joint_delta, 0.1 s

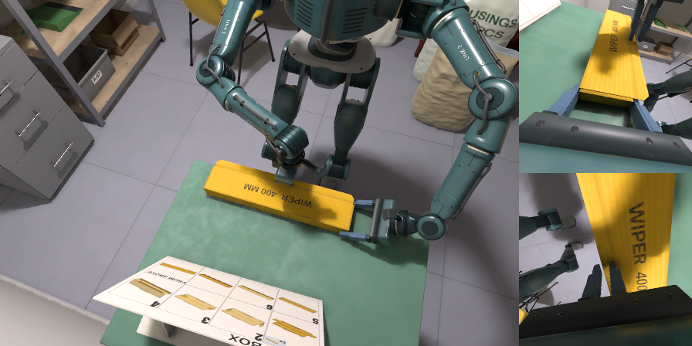R joints 66 7 -75 74 68 -98 -28, 468 8 49, -10 -2 -99, 99 2 -10, 15. L joints 85 36 -140 59 -164 -61 51, 523 197 16, 1 -87 -50, -100 -1 -1, 84. Torso joints 387. Base. Camera 906 110 871, -45 -20 -87, -34 94 -4

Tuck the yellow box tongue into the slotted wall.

R499501498500495504503501 L499499500497499497500499 B500500500
